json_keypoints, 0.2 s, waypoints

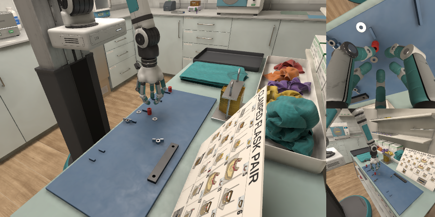R 436 -114 87, 0 0 -100, 100 5 0, 36, tips 0 -28 147, 24 -8 147, 15 20 147, -15 21 147, -24 -8 147. Base. Camera 739 -759 496, -31 78 -54, 94 35 -4
{"arm": {"points": [436.0, -114.5, 206.8, 407.6, -115.8, 86.8, 464.0, -112.7, 86.8], "thumb": [0.0, -28.3, 146.9], "index": [24.1, -7.9, 147.1], "middle": [14.9, 20.3, 147.0], "ring": [-14.8, 20.5, 147.3], "little": [-24.1, -8.0, 146.8]}, "base": [0.0, 0.0, 0.000]}

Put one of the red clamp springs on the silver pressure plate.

{"arm": {"points": [422.8, -121.6, 200.1, 399.4, -122.9, 80.2, 445.8, -119.9, 80.1], "thumb": [0.0, -27.3, 146.9], "index": [23.2, -6.9, 147.1], "middle": [13.9, 19.3, 147.0], "ring": [-13.8, 19.5, 147.3], "little": [-23.2, -7.0, 146.8]}}
